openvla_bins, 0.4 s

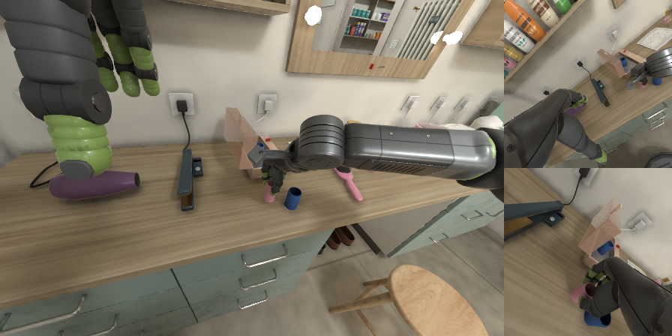R 51 50 468, -9 78 62, -28 -61 74, 24, tips 15 26 124, 21 65 125, 4 67 125, -12 60 122, -28 62 109. L -84 -44 112, -9 79 61, 28 61 -74, 96, tips 15 12 123, 21 -106 124, 4 -106 125, -13 -107 122, -28 -104 102. Camera 1180, 8 -78 -61

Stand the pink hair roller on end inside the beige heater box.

136 73 148 126 149 143 26 128 128 128 128 128 128 128 128 128 128 128 128 128 128 128 128 128 128 128 128 128 255 128 128 128 128 128 128 128 128 128 128 128 128 128 128 128
